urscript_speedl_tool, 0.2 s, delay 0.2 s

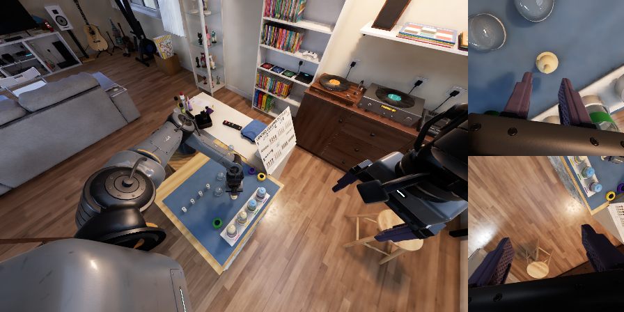R 253 313 97, 0 100 0, -42 0 91, 94. L 0 884 363, 0 100 0, 100 0 2, 38. Base. Camera 1737, 0 81 58, 100 0 0

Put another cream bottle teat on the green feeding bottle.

speedl(in_tool([0.000, 0.000, 0.000, 0.00, 0.00, 0.00]), a=5) # right
rq_move(0) # right
speedl(in_tool([0.008, 0.002, 0.011, 0.00, 0.00, 0.00]), a=5) # left
rq_move(153) # left
set_base([0.000, 0.000, 0.00])
